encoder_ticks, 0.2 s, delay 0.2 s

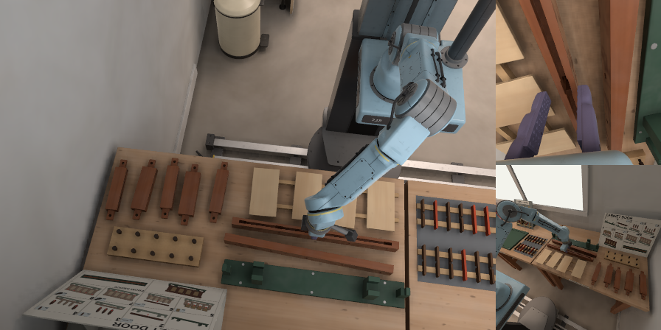R joints 5 54 -28 95 30 45 24, 586 -215 62, 8 0 -100, 100 -2 8, 32. Torso joints 593. Base. Camera 942 -327 1287, -40 -8 -91, -14 99 -2
2101,2658,1725,3124,2384,2558,2324,32,593,0,0,2048

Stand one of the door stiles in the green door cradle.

2110,2696,1741,3114,2405,2534,2325,32,593,0,0,2048
